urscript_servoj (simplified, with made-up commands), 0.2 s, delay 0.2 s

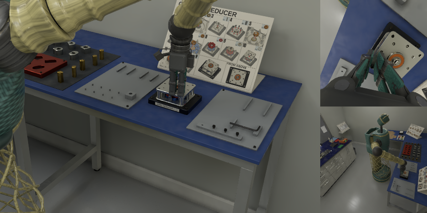R joints 129 42 28 119 -77 -49 -64, 636 -269 76, 1 0 -100, 86 51 1, 13. Torso joints 705. Base. Camera -331 -1062 722, 65 58 -50, 69 -73 5
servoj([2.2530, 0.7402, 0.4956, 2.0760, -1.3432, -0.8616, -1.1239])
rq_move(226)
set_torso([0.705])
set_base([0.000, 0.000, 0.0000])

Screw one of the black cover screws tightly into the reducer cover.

servoj([2.2478, 0.7443, 0.4920, 2.0482, -1.3263, -0.8688, -1.1546])
rq_move(228)
set_base([0.000, 0.000, -0.0017])
